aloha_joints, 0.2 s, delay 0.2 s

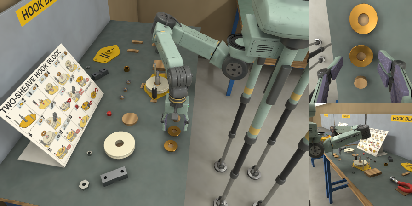R joints 19 106 -80 131 -72 87 22, 456 267 886, 0 0 -100, 100 0 0, 70. Torso joints 619. Base. Camera 421 901 1603, 13 -72 -68, -98 -18 0
[0.328, 1.850, -1.405, 2.278, -1.251, 1.513, 0.392, 0.59, 0.619, 0.000, 0.000, 0.000]

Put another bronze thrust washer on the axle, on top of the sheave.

[0.327, 1.840, -1.428, 2.285, -1.276, 1.498, 0.394, 0.58, 0.619, 0.000, 0.000, 0.000]
